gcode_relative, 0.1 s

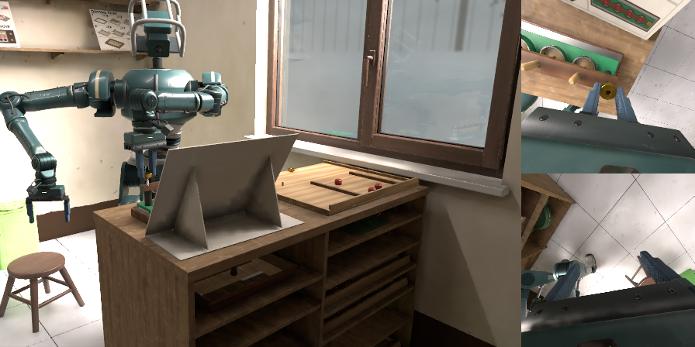R 281 -380 683, 0 0 -100, 0 -100 0, 110. L 593 2 927, 0 0 -100, 63 -78 0, 27. Base. Camera 1866 144 1244, -96 14 -25, 15 99 2

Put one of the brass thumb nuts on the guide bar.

T2 G91 G1 X-0.5 Y-0.2 Z-0.5 A0.0 B0.0 C0.0 S21.2
